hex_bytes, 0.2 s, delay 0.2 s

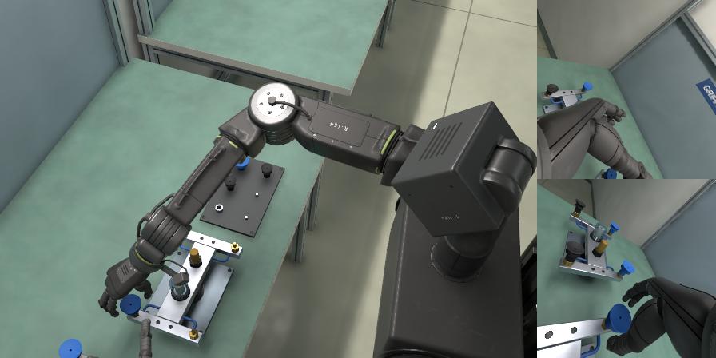R -261 1010 473, -4 100 1, -88 -4 -47, 54, tips 12 6 105, 20 73 106, 6 73 105, -9 34 54, -18 33 49. L -215 807 310, -43 6 90, 81 -41 41, 81, tips 13 10 103, 18 -89 104, 3 -89 105, -11 -90 102, -24 -88 86. Base. Camera 1942, 1 79 61, 100 -1 0

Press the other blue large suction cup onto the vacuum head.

68E63A7D18178028E8552800800800800800800800800800800800800800800800800800800800800800000800800800800800800800800800800800800800800800800800800
